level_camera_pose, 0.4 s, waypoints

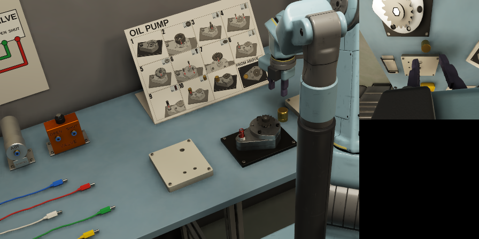R 188 848 1169, -1 100 0, -59 0 81, 38. Camera 972, -7 61 79, 99 12 0
R547712542499600500441500581038

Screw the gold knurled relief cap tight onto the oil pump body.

R551727545500600501437500577038
